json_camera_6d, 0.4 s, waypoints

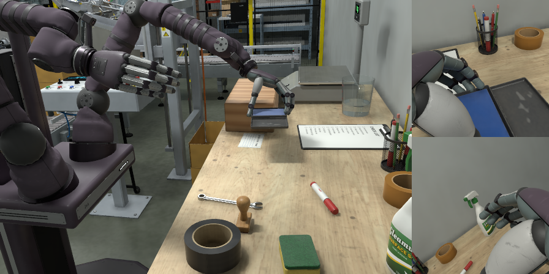R -92 -133 818, 86 21 46, 43 18 -89, 114, tips 15 -24 137, 21 109 141, 4 109 141, -13 110 136, -28 111 118. L 199 -81 1194, 5 99 -16, -98 8 19, 102, tips 16 19 139, 21 -95 141, 3 -101 141, -12 -100 136, -28 -101 121. Camera 519, -7 -93 -37
{"right": {"position": [-0.092, -0.133, 0.818], "rotation": [0.268, -0.961, -0.066, 0.427, 0.180, -0.886], "gripper": 0.114, "thumb": [0.015, -0.024, 0.137], "index": [0.021, 0.109, 0.141], "middle": [0.004, 0.109, 0.141], "ring": [-0.013, 0.110, 0.136], "little": [-0.028, 0.111, 0.118]}, "left": {"position": [0.199, -0.081, 1.194], "rotation": [-0.204, -0.147, -0.968, -0.978, 0.079, 0.194], "gripper": 0.102, "thumb": [0.016, 0.019, 0.139], "index": [0.021, -0.095, 0.141], "middle": [0.003, -0.101, 0.141], "ring": [-0.012, -0.100, 0.136], "little": [-0.028, -0.101, 0.121]}}

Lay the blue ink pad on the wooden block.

{"right": {"position": [-0.092, -0.133, 0.818], "rotation": [0.267, -0.961, -0.066, 0.427, 0.179, -0.887], "gripper": 0.114, "thumb": [0.015, -0.024, 0.137], "index": [0.021, 0.109, 0.141], "middle": [0.004, 0.109, 0.141], "ring": [-0.013, 0.110, 0.136], "little": [-0.028, 0.111, 0.118]}, "left": {"position": [0.192, -0.175, 1.325], "rotation": [-0.029, -0.147, -0.989, -0.989, 0.150, 0.007], "gripper": 0.087, "thumb": [0.014, -0.024, 0.144], "index": [0.020, -0.074, 0.139], "middle": [0.004, -0.083, 0.139], "ring": [-0.011, -0.093, 0.136], "little": [-0.028, -0.099, 0.122]}}
